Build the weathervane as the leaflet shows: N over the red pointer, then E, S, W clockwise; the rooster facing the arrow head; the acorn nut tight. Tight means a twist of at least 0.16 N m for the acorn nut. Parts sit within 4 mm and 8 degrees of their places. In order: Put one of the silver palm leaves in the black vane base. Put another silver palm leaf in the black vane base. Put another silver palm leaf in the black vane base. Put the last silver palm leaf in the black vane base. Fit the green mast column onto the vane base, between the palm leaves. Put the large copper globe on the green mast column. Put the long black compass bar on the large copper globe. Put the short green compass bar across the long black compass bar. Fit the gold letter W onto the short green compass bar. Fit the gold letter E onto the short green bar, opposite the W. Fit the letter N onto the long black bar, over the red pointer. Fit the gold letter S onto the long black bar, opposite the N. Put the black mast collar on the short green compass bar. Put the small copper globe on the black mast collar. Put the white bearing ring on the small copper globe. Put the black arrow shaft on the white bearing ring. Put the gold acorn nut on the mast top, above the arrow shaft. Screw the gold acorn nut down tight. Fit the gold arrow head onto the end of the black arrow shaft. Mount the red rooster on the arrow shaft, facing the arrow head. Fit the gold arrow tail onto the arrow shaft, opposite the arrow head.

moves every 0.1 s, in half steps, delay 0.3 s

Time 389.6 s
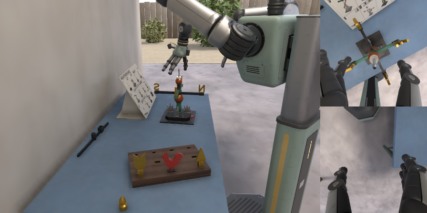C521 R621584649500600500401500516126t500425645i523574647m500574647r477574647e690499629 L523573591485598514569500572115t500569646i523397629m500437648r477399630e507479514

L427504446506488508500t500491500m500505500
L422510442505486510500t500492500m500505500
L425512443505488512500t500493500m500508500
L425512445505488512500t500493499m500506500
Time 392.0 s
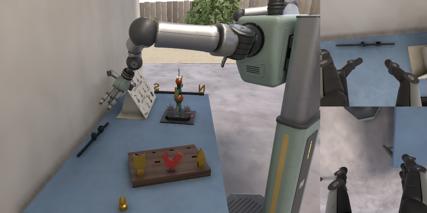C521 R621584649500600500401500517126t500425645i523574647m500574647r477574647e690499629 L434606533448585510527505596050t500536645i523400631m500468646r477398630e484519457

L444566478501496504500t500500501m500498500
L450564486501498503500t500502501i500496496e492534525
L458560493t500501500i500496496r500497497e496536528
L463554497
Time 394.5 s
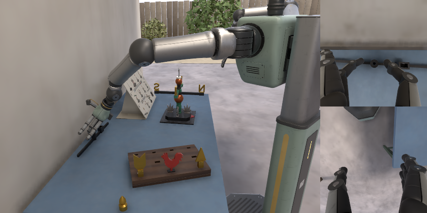C521 R621584649500600500401500516126t500425645i523574647m500574647r477574647e690499629 L409637525443582507519505598047t500533645i523402633m500469646r477400631e482533467

L502508501t500501500r500497498
L504508501m500495501r500495495
L504508499r500496496
L503510499i500498498
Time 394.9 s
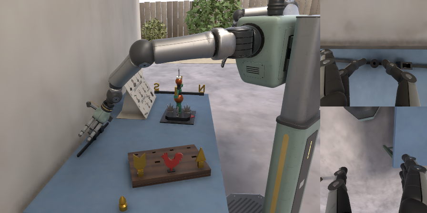C521 R621584649500600500401500516126t500425645i523574647m500574647r477574647e690499629 L409639525443582507519505598039t500530644i523401632m500473646r477402633e482535468

L503510499
L503508499t500500501
L503508499i500498498
L503510499
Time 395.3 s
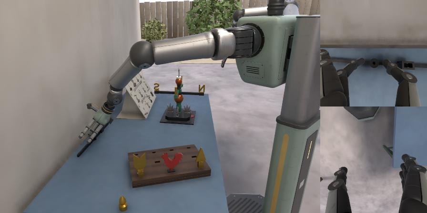C521 R621584649500600500401500516126t500425645i523574647m500574647r477574647e690499629 L409642525443582507519505598043t500531645i523399631m500471646r477398629e482536469

L503508499499500502500t500499500i500497497
L501504498
hold
hold
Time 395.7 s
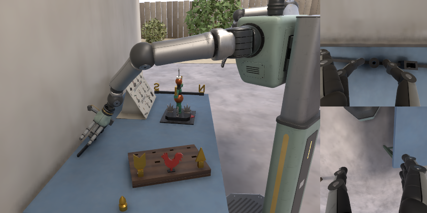C521 R621584649500600500401500516126t500425645i523574647m500574647r477574647e690499629 L409644525443582507519505598043t500531645i523399631m500471646r477398629e482537470

hold
hold
Lt500500499
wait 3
L503498499t500499500i500498498m500501500
L505496497m500503500
Lt500491498i500500499m500515496r500503503
L503496499t500482495i500502502m500527491r500505504
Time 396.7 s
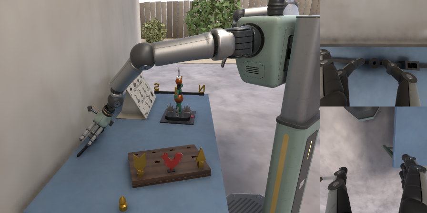C521 R621584649500600500401500516126t500425645i523574647m500574647r477574647e690499629 L409645525443582507519505598042t500531644i523400631m500471646r477398629e482537470

Lt500475491i500505504m500534485r500506505
Lt500504502i500495496m500492504r500497498
Lt500496500i500496496m500504500r500498499
Lt500488496i500499499m500518493r500504503
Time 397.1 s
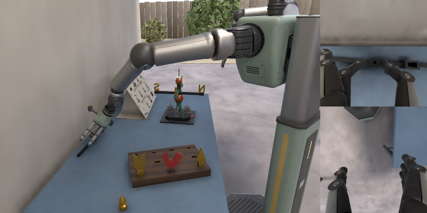C521 R621584649500600500401500516126t500425645i523574647m500574647r477574647e690499629 L409645525443582507519505598018t500522643i523403634m500486642r477402633e482537469

Lt500480492i500505504m500530484
Li500505504m500528485r500506505
Lt500479492i500505503m500529485r500507505
Lt500485495i500504503m500521491
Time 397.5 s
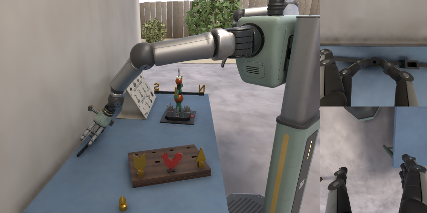C521 R621584649500600500401500516126t500425645i523574647m500574647r477574647e690499629 L409644525443582507519505598018t500521643i523404635m500486644r477404635e482537469

Lt500491498i500504502m500513496r500507504
Lt500493498i500501500m500511496r500507504
Lm500512495r500507504
L503496499t500492498i500504502r500507504
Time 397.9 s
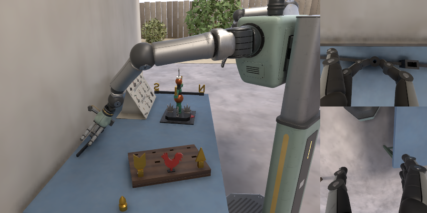C521 R621584649500600500401500516126t500425645i523574647m500574647r477574647e690499629 L409644525443582507519505598018t500521643i523412641m500486645r477411640e482537469

L503492499i500506503
L503486499
L504482499t500490497i500505502m500513495
L506480500i500505502r500501500
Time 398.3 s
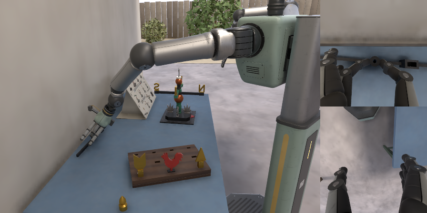C521 R621584649500600500401500516126t500425645i523574647m500574647r477574647e690499629 L409644525443582507519505598018t500522644i523416642m500486645r477419644e482537469

L506478500
L507482498t500488496m500517493r500501500
L505486497t500485495m500520491r500502501
Lt500483494m500523489
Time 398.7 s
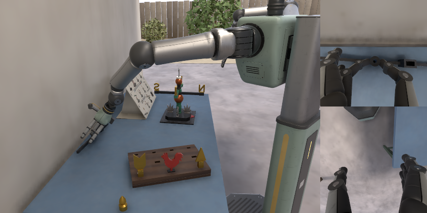C521 R621584649500600500401500516126t500425645i523574647m500574647r477574647e690499629 L410640525443582507519505598018t500521644i523421644m500486645r477421645e482535467

Lt500481493m500526487
Lt500479491m500529484
Lt500478490m500530483
L503496499t500477490m500531483
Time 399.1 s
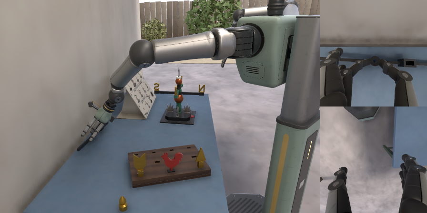C521 R621584649500600500401500516126t500425645i523574647m500574647r477574647e690499629 L411639524443582507519505598017t500521644i523422645m500486644r477422645e482534466

L505492497
L509486499502500501500
L513476498
L518466497503500499500
L522454496504500499500
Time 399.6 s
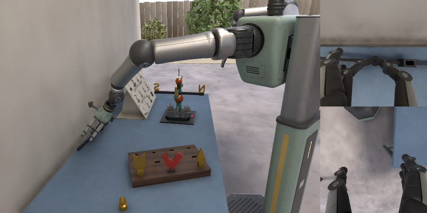C521 R621584649500600500401500516126t500425645i523574647m500574647r477574647e690499629 L411638524443582507519505598016t500520644i523422645m500487644r477422645e482534465

L528444496504500499500
L535438494504500499500
L544432495
L549430496503502499500
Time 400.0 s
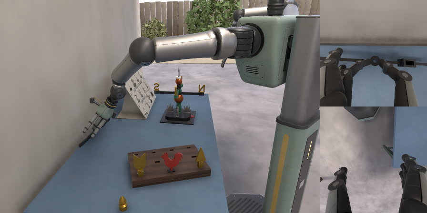C521 R621584649500600500401500516126t500425645i523574647m500574647r477574647e690499629 L415631524443582509519503598016t500520644i523422645m500487644r477422645e483530458

L554432496e510480468
L556432496503500499500e511478472
L557432499
L559432499503500499500
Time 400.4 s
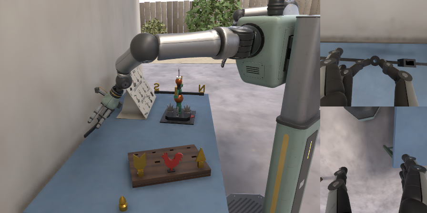C521 R621584649500600500401500517126t500425645i523574647m500574647r477574647e690499629 L424616523443582511520501598016t500520644i523422645m500487644r477423645e486526448

L559434499
L557434505501500498500
L559434512501500498500
L561438521501500498500
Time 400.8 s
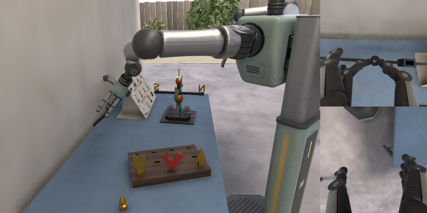C521 R621584649500600500401500517126t500425645i523574647m500574647r477574647e690499629 L437602523444582513521499598016t500520644i523422645m500487644r477423645e488523442

L563442526501500498500e492458533
L562446530501500498500e493442542
L560448535e495428551
L561452540e500418561
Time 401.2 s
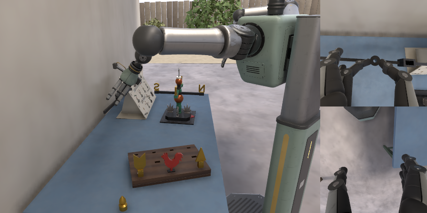C521 R621584649500600500401500517126t500425645i523574647m500574647r477574647e690499629 L449589526445582514521498598016t500520644i523422645m500487644r477423645e488517446

L560456544500500500500e506416567
L560462550e514410576
L561466554e526402584
L561466554e533412583
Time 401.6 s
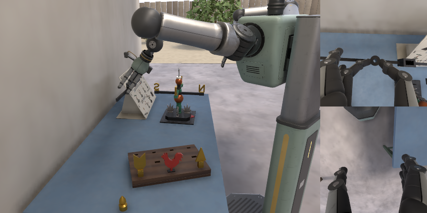C521 R621585649500600500401500517126t500425645i523574647m500574647r477574647e690499629 L462578534445582514521497598015t500520644i523422645m500487644r477423645e488501457

L562466557e537420583
L561466554e541430578
L557466551e541444569
L557468551e551444564
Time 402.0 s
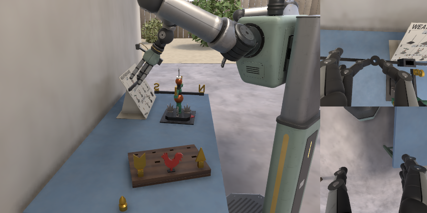C521 R621584649500600500401500516126t500425645i523574647m500574647r477574647e690499629 L475571546445582514521497598015t500520644i523422645m500487644r477423645e495481476

L555470551e552452562
L557468551e544466560
L561470552501502498500e551466558
L562478551e561464559
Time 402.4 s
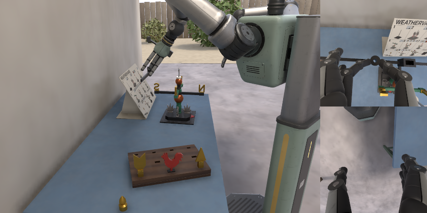C521 R621585649500600500401500516126t500425645i523574647m500574647r477574647e690499629 L488564558445582514521497598015t500520644i523422645m500487644r477423645e506469491

L562482549e557476560
L566488550e548490561
L569494549e546496562
L567498548e554494561
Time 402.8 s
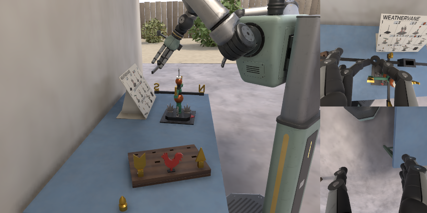C521 R621584649500600500401500516126t500425645i523574647m500574647r477574647e690499629 L501559570445582514522498598015t500520644i523422645m500487644r477423645e518462503

L564500545e568490552
L558504541e562496549
L546510533e539508543
L529520522e520514538
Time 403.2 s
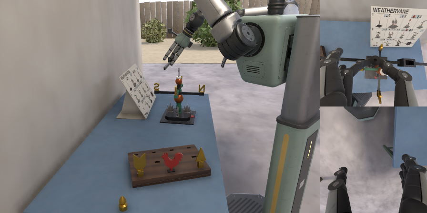C521 R621585649500600500401500517126t500425645i523574647m500574647r477574647e690499629 L516558582445582514521498598015t500520644i523422645m500487644r477423645e531460516

L514526510
L506520502
L504512499
hold
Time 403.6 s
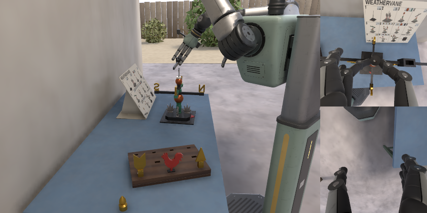C521 R621585649500600500401500517126t500425645i523574647m500574647r477574647e690499629 L525562589445582514522498598015t500520644i523422645m500487644r477423645e537461524

hold
hold
L499498496
hold
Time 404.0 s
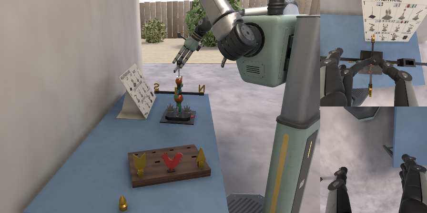C521 R621584649500600500401500516126t500425645i523574647m500574647r477574647e690499629 L526564590445582514522497598015t500520644i523422645m500487644r477423645e537462525

hold
hold
L499498496
hold
hold
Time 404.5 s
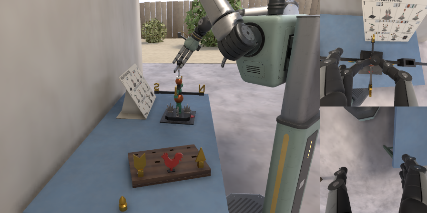C521 R621585649500600500401500516126t500425645i523574647m500574647r477574647e690499629 L525564589445583514522497598015t500520644i523422645m500487644r477423645e537462525

hold
L502498494502500501500
L502502494503500503500
L502504494
L501506496504500501500
L501506496
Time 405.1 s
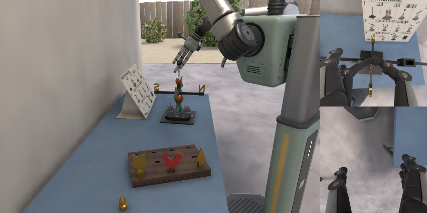C521 R621585649500600500401500516126t500425645i523574647m500574647r477574647e690499629 L526565589445582515522497598015t500520644i523422645m500487644r477423645e537462525

L501504496
L501502496
L501502498
L499504497
